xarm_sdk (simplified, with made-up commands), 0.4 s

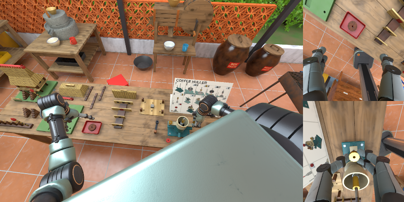R 269 -431 922, -3 1 -100, -85 53 3, 15, tips 0 -17 145, 12 16 147, -12 14 147. L 545 237 1011, 0 0 -100, 0 -100 0, 126, tips 0 75 145, 12 -74 147, -12 -74 147. Base. Head -26 57. Camera 116 -32 1680, 48 -23 -84, -44 -90 0
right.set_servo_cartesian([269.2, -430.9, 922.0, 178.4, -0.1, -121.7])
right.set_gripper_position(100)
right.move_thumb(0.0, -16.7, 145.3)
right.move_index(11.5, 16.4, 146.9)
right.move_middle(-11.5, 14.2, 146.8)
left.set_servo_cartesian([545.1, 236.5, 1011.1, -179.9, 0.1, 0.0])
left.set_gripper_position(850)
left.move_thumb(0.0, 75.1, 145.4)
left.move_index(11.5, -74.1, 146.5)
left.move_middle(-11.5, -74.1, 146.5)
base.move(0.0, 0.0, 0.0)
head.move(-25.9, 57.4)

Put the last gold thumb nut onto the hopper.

right.set_servo_cartesian([270.6, -428.4, 916.9, 178.3, -0.1, -121.2])
right.set_gripper_position(3)
right.move_thumb(0.0, -5.3, 141.2)
right.move_index(11.5, 6.4, 143.6)
right.move_middle(-11.5, 5.1, 143.6)
left.set_servo_cartesian([545.0, 236.2, 1011.2, -179.9, 0.1, 0.0])
